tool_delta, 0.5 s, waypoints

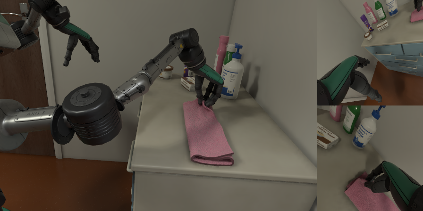R 173 296 692, 0 100 0, 96 0 28, 0, tips 18 38 125, 21 52 126, 7 51 126, -13 47 121, -28 49 109. L -256 229 816, 0 100 0, -71 0 -70, 96, tips 15 12 123, 21 -106 124, 4 -106 125, -13 -107 122, -28 -104 102. Camera 494, 3 43 90, 100 -8 0

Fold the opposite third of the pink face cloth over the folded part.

R500501503500500499500t501532484i498483492m498494495r499505501l499505501 L500500500
